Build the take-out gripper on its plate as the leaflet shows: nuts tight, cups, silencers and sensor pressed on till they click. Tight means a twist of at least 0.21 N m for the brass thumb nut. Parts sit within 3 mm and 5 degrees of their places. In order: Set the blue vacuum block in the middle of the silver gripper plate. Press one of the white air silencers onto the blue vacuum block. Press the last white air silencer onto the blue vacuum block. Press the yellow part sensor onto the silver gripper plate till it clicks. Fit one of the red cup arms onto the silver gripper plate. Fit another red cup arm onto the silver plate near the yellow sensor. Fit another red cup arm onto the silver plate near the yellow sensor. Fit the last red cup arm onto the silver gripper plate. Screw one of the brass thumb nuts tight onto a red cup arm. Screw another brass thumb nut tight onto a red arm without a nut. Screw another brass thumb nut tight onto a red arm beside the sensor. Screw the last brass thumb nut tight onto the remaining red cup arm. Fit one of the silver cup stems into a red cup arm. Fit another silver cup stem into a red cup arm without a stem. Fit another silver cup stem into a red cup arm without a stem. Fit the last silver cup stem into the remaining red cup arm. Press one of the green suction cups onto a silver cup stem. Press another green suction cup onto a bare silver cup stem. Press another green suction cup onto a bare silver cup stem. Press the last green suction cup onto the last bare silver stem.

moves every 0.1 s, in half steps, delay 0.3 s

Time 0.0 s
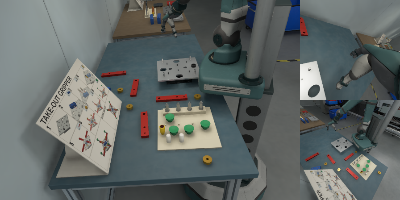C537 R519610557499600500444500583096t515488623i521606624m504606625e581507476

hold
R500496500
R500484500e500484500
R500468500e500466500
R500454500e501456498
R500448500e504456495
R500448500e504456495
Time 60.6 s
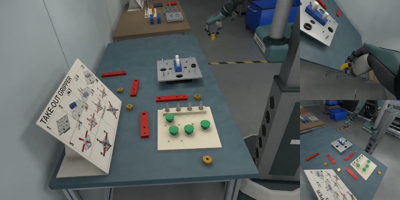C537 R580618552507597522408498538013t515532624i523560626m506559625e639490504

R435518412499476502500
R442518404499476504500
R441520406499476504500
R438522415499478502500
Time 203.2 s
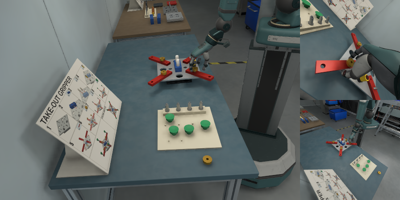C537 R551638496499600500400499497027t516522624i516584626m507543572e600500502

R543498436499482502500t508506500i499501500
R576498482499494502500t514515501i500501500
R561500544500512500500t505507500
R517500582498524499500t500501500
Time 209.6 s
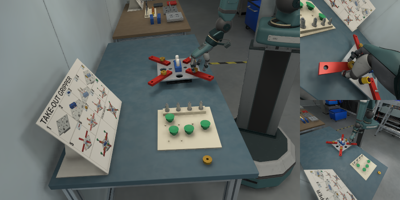C537 R551638492500600500400500493022t517522624i518573626m507543574e600500500

R496500524i494504500
R495500545500510500500
R489502564500516500500i493503499
R464502555499514497500i494497499
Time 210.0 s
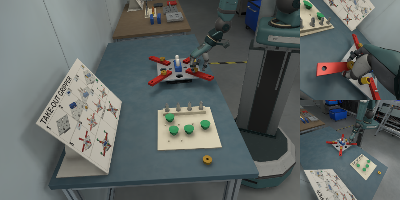C537 R550638492500600500400500493022t515521624i519571626m507543574e600500500

R442500514500504500500i499496499
R453500457502488501500i501497500
R491500421500478500500
R543498436500482500500i501499500
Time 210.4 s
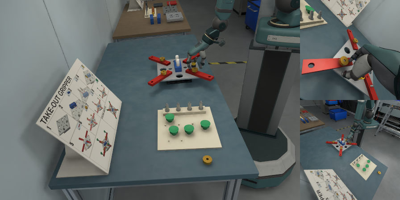C537 R547638501500600499400500501024t515520624i514576625m507543574e599500504

R574498470t520508502
R550500515500506500500t511507500
R509500543498512499500t502502500
R490500537498510499500
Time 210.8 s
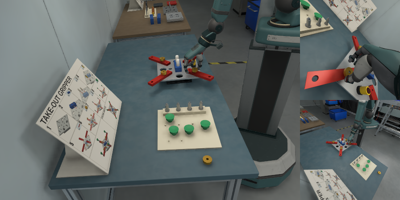C537 R545638490500600500401500490029t507515624i515574625m507543574e599501499

Rt498499500i498498500
R501500517500504500500
Ri497497500
hold
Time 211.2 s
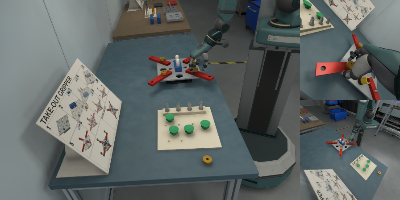C537 R550638492500600500400500494023t516521624i518575626m507543574e600500500

R501500522i496496499
R502500526500506500500i495496499
hold
R504502512501502498500i496491499
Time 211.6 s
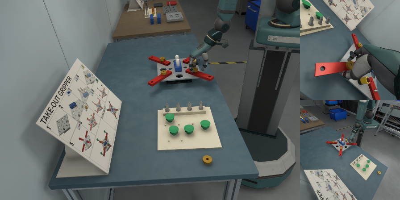C537 R550638493500600500400500494024t515520624i519575626m507543574e600500500

Ri498490499
Ri500489499
R505502504
R511500518500506500500i500488498
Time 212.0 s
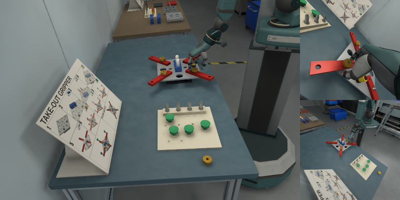C537 R549638496500600500400500496026t515520624i513578626m507543574e600500502

R510500533500510500500i501488498
R472500526i501488498
R434500503501500498500
R443502455501488498500i500504501
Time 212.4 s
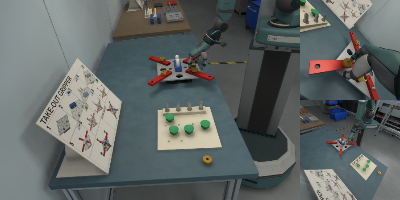C537 R550638497500600500400500498025t515520624i513576626m507543574e600500502

R487500420500478500500i500507501
R543498435499482502500t507504500
R575498471t520509502
R554500516500506500500t510507500i500502500
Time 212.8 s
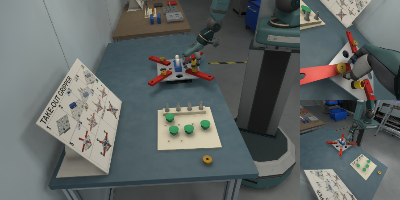C537 R541638497501600500400501497023t508516624i515566624m507543574e598501502

R513500542498512499500t502502500
R493500533
Ri497498500
R501500517500502500500t499499500i496497500
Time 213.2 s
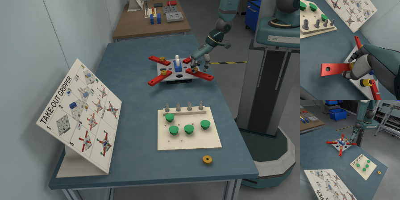C537 R552638490500600500400500491022t516521624i515573625m507543574e601499499

Ri496496500
R501502517i495495499
R500502523500506500500i495495499
R501502528i495494499
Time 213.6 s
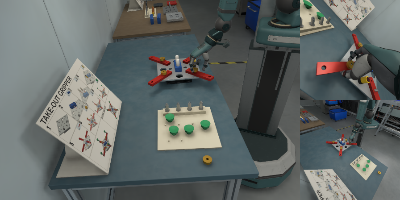C537 R551637492500600500400500493024t516521624i519576626m507543574e601499500

R502502526501506498500i494493499
Ri494491498
Ri498488498
R508500507i500487498
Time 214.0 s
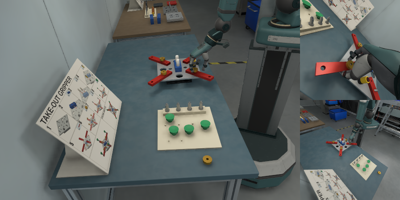C537 R550638493499600500400499494025t515520624i518577626m507543574e600500500

R506496500t499492500i499495499
R503478480496500499500t500490500i500498499
R495460454492498497500
R485462425494488498500i500497499
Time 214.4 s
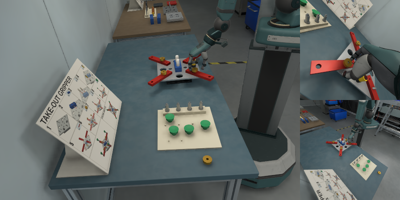C537 R550638496500600500400500496026t515520624i513579626m507543574e600500502

R475482407498478499500i501504500
R472500395500474500500i502505500
R478506391500474500500i502505501
R486508387499474502500
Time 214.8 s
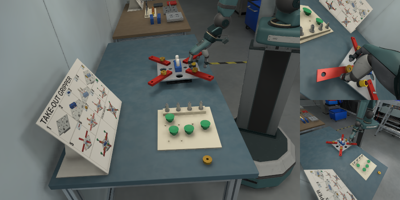C537 R549632487501600497400501493035t515511624i513577625m507543574e606496498

R493510385499474502500
R500510388500474500500
R506510388500474500500
R503510387500474500500
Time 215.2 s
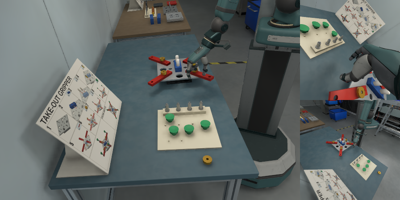C537 R544632466501600497403500474038t515510624i515583625m507543574e604499489

R494510386499476502500
R490510387499478502500
R490510387500480500500
R490508387500482500500
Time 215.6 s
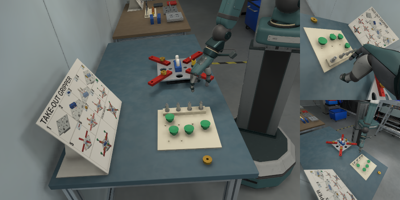C537 R544634444502600498410501457038t515510624i515583626m507543574e602503479

R490508387499482502500
R489510389499482502500
R491510389499484502500
R491510389499486502500
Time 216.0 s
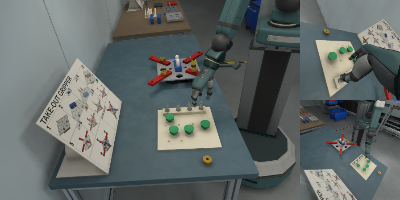C537 R541636421502600499417501444038t515510624i515583626m507543574e601509468

R489508389499486502500
R489508391499486502500
R489508391499486502500
R491510391499488502500
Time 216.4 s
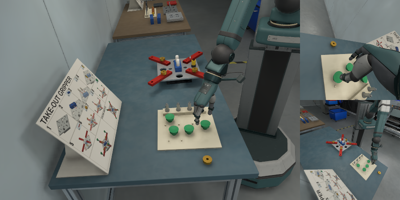C537 R539638399501600500424501435038t515510624i515583626m507543574e600518458

R491516397499490502500
R493536428499492502500
R496552463
R499540489
